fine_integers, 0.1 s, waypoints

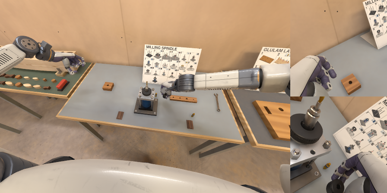R 554 -65 127, 0 1 -100, 87 49 0, 22, tips 15 27 124, 24 63 126, 6 64 125, -10 43 56, -22 42 51. L 570 454 257, -7 -39 -92, -99 17 0, 30, tips 16 -16 107, 16 -78 108, 6 -43 74, -10 -40 66, -22 -39 59. Camera 124 10 647, 61 8 -79, 13 -99 0
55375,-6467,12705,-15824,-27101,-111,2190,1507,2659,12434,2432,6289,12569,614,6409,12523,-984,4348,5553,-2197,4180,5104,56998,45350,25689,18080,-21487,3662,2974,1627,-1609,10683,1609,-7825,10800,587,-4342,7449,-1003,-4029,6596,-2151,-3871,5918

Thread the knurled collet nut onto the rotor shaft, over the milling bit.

54921,-3783,19670,-15263,-27442,-74,762,1584,4116,12065,2206,5351,12316,588,5852,12352,-995,4374,5531,-2160,4181,5107,56963,45433,25735,18161,-21478,3699,3020,1595,-1542,10684,1556,-7775,10816,585,-4340,7438,-1009,-4028,6611,-2057,-3893,5815
